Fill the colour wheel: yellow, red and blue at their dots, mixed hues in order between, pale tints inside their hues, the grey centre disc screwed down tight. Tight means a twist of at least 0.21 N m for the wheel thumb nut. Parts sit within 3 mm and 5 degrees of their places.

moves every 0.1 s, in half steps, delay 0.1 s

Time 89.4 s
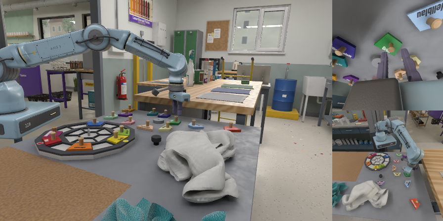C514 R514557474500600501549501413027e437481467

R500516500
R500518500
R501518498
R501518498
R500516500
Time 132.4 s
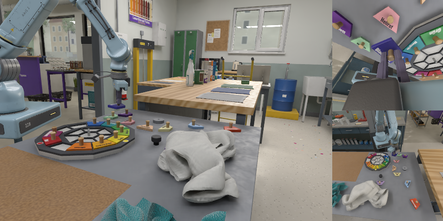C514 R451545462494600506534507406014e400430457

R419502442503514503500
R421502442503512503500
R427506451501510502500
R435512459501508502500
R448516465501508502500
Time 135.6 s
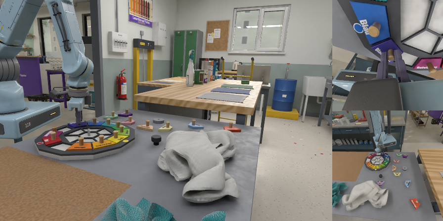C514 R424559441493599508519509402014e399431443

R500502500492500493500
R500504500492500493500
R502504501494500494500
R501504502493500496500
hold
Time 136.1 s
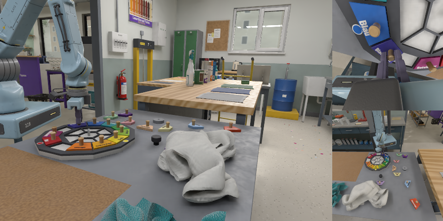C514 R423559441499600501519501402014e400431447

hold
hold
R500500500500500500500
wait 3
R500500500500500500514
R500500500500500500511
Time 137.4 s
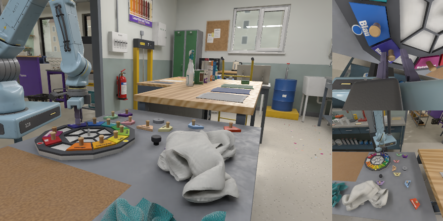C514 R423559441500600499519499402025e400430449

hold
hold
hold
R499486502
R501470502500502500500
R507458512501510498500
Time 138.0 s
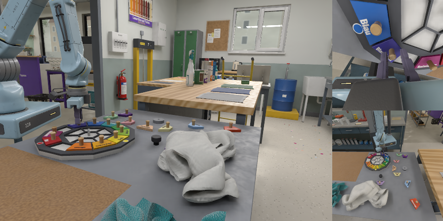C514 R423557442500600499518499402025e397428451

R515454526502520501500
R526462544502528501500
R535476557500532500500
R538486560500534500500
R535490557500536500500
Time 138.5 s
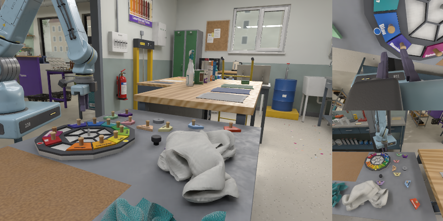C514 R429548452500600500496500400025e392425462

R533494556500536500500
R532498558502536501500
R535500557502536501500
R534500554500534500500
R530500551500534500500
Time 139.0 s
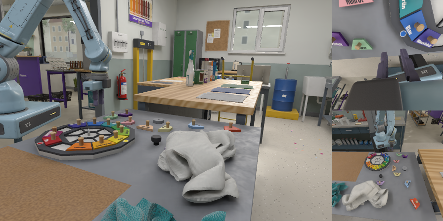C514 R439547467500600500462500408025e395428475

R531500549500534500500
R533502550500534500500
R535506557501536498504
R535506557501536498500
R538506553502534501500
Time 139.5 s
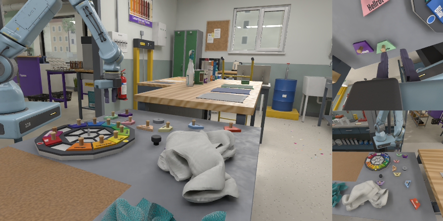C514 R448547482500600500433500426028e398433488

R538506553502534501497
R536508555500534500500
R530512551501528498500
R528518546501524498500
R519526533500522500500
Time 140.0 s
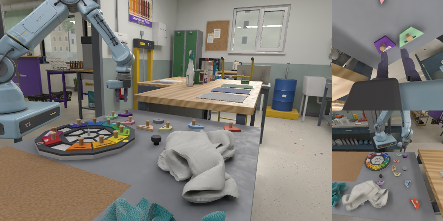C514 R457550496501600501414501449026e401441500

R512530522500516500500
R506528508500510500500
R501522502500504500504
R500512500
hold
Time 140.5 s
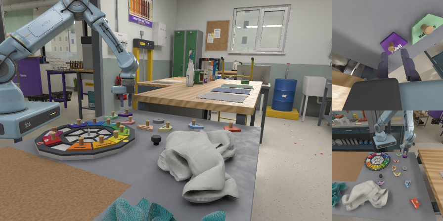C514 R460557501500600500409500459028e404446503

R498500499501500498497
hold
R500500500500500500500
hold
hold
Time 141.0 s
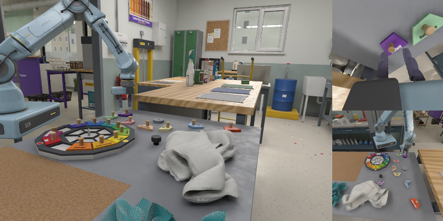C514 R459557501501600501409501459030e404445503

hold
hold
R500498500
Re496504501
Re492508500
Re488510498
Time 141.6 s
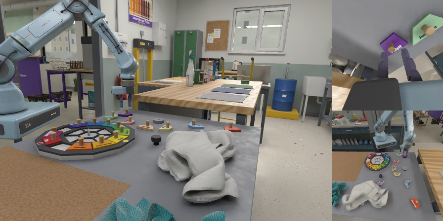C514 R459557500501600500409501459027e403446503

Re486512498
Re484516497
R500498500e481518494
Re481520494
Re481522494
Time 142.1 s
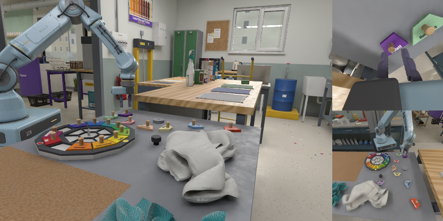C514 R459557500501600500409501459027e399451502

Re481522492
Re483522493
Re485520493
R500502500e489518495
Re491516495
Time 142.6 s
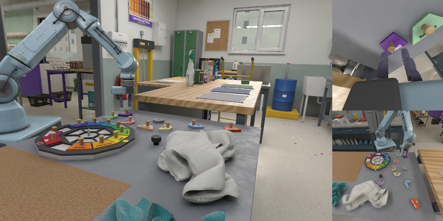C514 R459557501501600500409501459027e394456500

hold
Re498506499
hold
hold
hold
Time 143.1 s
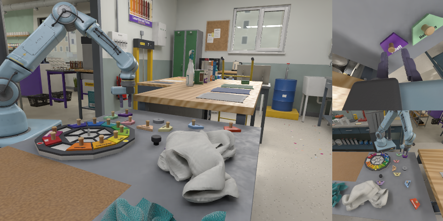C514 R459557500501600500409501459027e393457500

hold
R500506500499500502500
R500512500
R500518500
R498522499
R498522499
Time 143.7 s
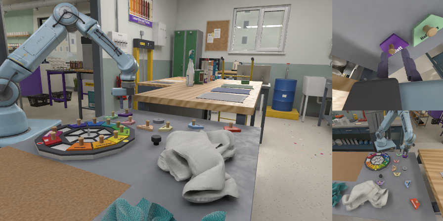C514 R459559501500600500409500459027e395459501

R501520498
R501514498
R500510500
R499506502
hold
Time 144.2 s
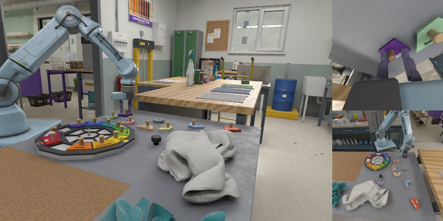C514 R459564500500600500409500459027e396461501

hold
R498500499500500500484
hold
R500500500
hold
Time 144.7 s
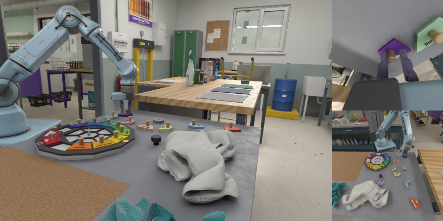C514 R459564500500600500409500459014e396460501

hold
hold
R500482500500500500496
R500464500500500500505
R498450499
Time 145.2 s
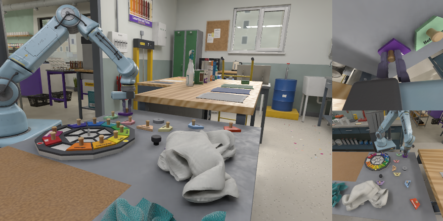C514 R459560500500600500409500459014e395459501

R498444493
R485446474499496502500
R468456453501494502500
R458470433503494503500
R451480420501494504500
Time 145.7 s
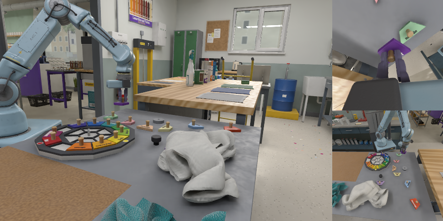C514 R453547491499600501410500455014e387450492

R450488418501492504500
R450492418503492505500
R452498416503492505500
R452504416501490504500
R452502418501490504500
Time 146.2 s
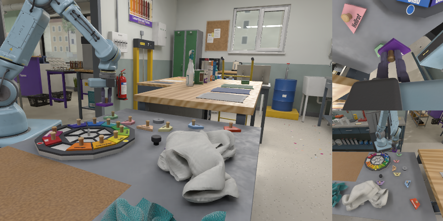C514 R440546468495600503415497448014e380443478

R450498418501492504500
R449498415501492504500
R449500415501492504500
R450500418501492502500
R456502426501492502500
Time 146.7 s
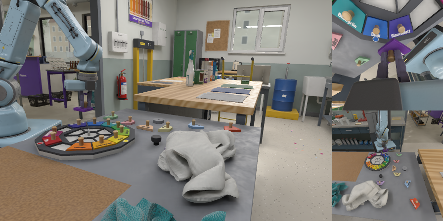C514 R426546445491600504419495441014e375439467

R460508431501494504500
R464514439501496504500
R471518451501496502500
R478522462499496502500
R489528480
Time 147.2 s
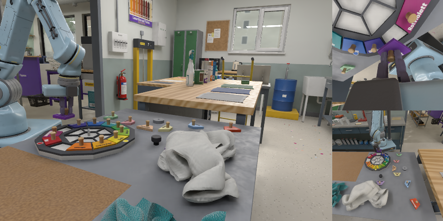C514 R417550430489599505422494437014e377440461

R497532495
R500528500e525512506
R500520500
hold
R500502500
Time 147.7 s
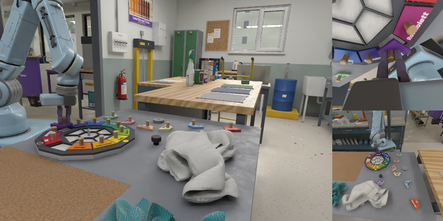C514 R416556429488599504422493437014e383443461

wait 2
R498504501502498499500
R497508503
R497508503
R498508501
hold
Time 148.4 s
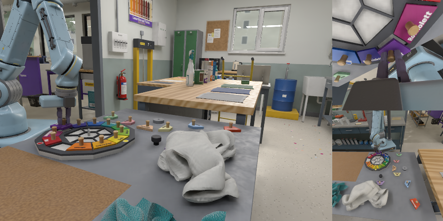C514 R416557430489599505423495437014e383443461

hold
R500500500
hold
hold
R500504500
R502506501499502502500
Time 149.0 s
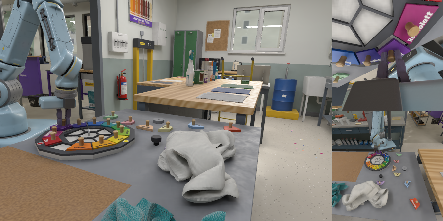C514 R416558430489599505423495437014e384443461

R502506499
R502504499
R502502499
R504502499
R504502499
